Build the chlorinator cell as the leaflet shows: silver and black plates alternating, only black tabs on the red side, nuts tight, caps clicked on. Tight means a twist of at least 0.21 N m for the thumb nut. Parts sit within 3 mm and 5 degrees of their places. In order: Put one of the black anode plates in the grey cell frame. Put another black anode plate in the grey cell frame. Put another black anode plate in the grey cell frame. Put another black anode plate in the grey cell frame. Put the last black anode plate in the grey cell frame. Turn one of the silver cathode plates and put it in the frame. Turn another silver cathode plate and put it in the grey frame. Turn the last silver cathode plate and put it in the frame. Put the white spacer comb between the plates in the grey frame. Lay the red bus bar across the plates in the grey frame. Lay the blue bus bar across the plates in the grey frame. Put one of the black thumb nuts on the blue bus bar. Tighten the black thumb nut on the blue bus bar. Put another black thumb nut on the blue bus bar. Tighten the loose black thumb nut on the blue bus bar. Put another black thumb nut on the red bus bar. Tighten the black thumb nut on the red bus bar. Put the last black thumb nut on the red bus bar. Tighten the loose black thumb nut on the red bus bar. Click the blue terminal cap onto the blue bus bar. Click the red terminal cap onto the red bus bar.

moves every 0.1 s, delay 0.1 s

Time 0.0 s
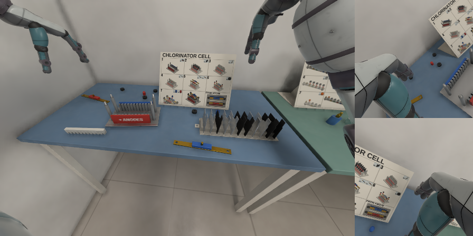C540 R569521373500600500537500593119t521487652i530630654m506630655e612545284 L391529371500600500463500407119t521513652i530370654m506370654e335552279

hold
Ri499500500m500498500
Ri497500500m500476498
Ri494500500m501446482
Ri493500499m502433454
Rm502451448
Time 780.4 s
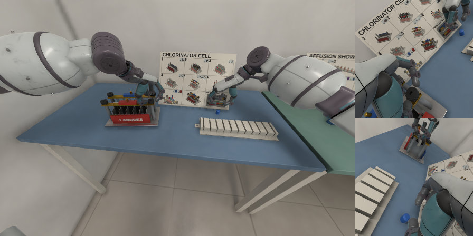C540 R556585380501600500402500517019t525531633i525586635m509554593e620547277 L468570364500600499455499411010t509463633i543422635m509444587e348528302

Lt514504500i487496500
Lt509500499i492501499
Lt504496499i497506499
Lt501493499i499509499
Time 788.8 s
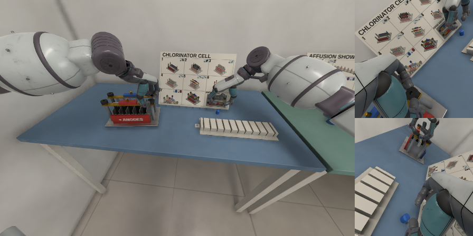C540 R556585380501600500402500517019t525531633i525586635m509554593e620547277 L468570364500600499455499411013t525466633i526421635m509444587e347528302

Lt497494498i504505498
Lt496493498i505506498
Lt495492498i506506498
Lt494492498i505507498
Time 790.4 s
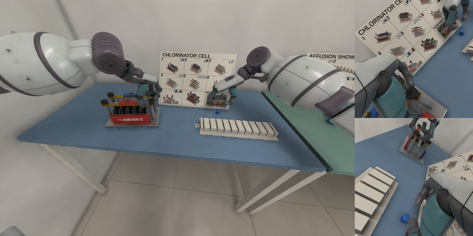C540 R556585380501600500402500517019t525531633i525586635m509554593e620547277 L468571364500600499455499411018t523468633i528416635m509444587e348528302

Lt501493499i499508499
Lt499493498i500508498
Li501506499
Lt498494498i502505498
Lt498493498i504505498
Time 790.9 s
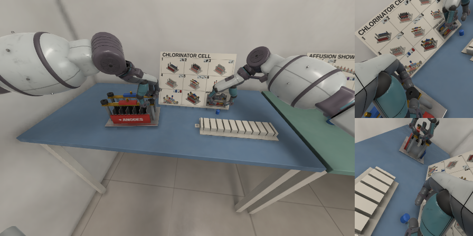C540 R556585380501600500402500517019t525531633i525586635m509554593e620547277 L468571364500600499455499411014t524466633i526421635m509444587e347528302

Lt496493498i504506498
Lt496492498i505506498
Lt495492498i504507498
Lt496492498i503507498
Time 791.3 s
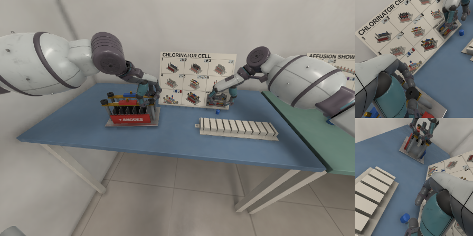C540 R556585380501600500402500517019t525531633i525586635m509554593e620547277 L468571364500600499455499411012t520465633i531422635m509444587e347528302

Lt498492498i502506498
Lt497498500i502500500
Lt497501500i503497500
Lt497502500i503496500
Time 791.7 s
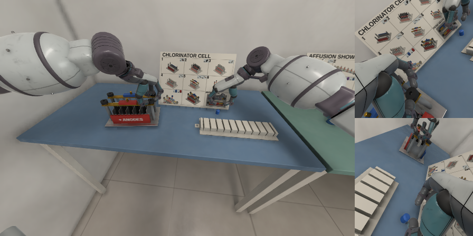C540 R556585380501600500402500517019t525531633i525586635m509554593e620547277 L468570364500600499455499411010t514464633i537424635m509444587e347528302

Lt500502500i500496500
Lt505502500i495496500
Lt510503500i491496500
Lt512502500i490497500
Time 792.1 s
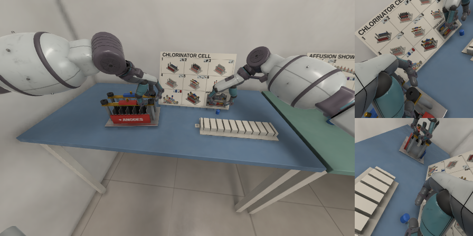C540 R556585380501600500402500517019t525531633i525586635m509554593e620547277 L468571364500600499455499411015t514466634i537419635m509444587e348528302

Li493500500
Lt504497499i496504499
Lt501494499i499508499
Lt500492498i500508498
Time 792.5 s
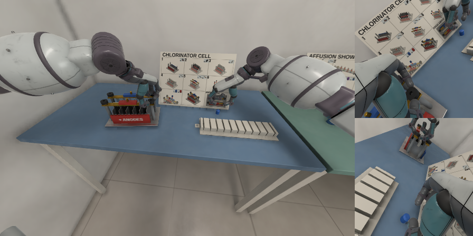C540 R556585380501600500402500517019t525531633i525586635m509554593e620547277 L468571364500600499455499411017t525468634i527417635m509444587e348528302

Li501506499
Lt499494498
hold
Lt499494498i502505498
Lt499494498
Li502505498
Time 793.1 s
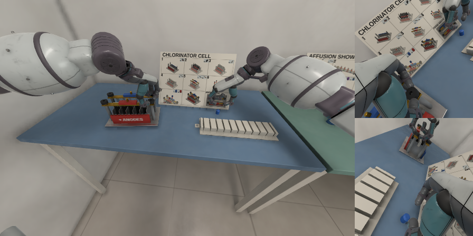C540 R556585380501600500402500517019t525531633i525586635m509554593e620547277 L468571364500600499455499411013t524466634i527421635m509444587e347528302

Lt499494498
Lt499494498i502505498
Lt499494498
Lt499500500i501498500
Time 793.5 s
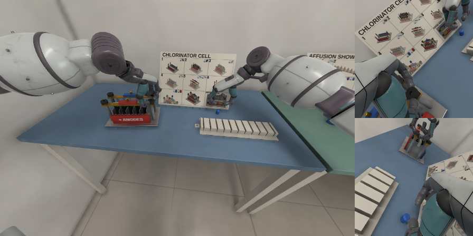C540 R556585380501600500402500517019t525531633i525586635m509554593e620547277 L468571364500600499455499411013t523466634i529421635m509444587e347528302

Lt499502500i500495500
hold
Lt501502499i499497500
Lt502501499i498499500
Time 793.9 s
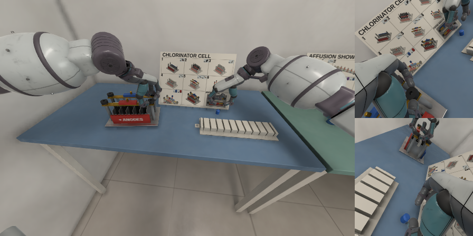C540 R556585380501600500402500517019t525531633i525586635m509554593e620547277 L468570364500600499455499411017t522467634i530417635m509444587e347528302

Lt503500500i497499500
Lt503499500i498500500
Lt502498500i499503500
Lt501495499i500507499
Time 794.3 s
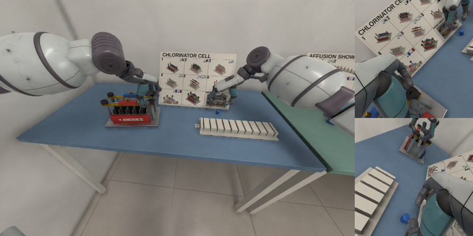C540 R556585380501600500402500517019t525531633i525586635m509554593e620547277 L468571364500600499455499411018t524468633i527416635m509444587e348528302

Lt501492498i500509498
Lt499493498
hold
Li501505499
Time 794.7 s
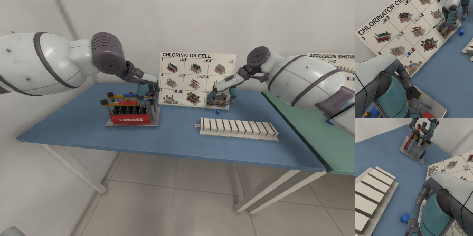C540 R556585380501600500402500517019t525531633i525586635m509554593e620547277 L468571364500600499455499411014t524466633i526421634m509444587e347528302

hold
Li502505498
hold
hold
hold
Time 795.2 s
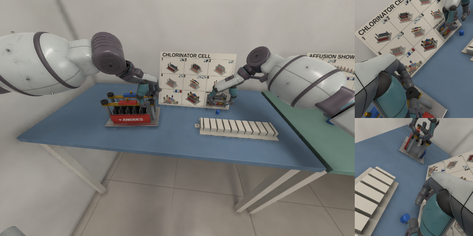C540 R556585380501600500402500517019t525531633i525586635m509554593e620547277 L468571364500600499455499411013t524466633i527421635m509444587e347528302

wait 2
Lt500498499i500500499
Lt500501500i500496500
Lt500502500i500495500
hold
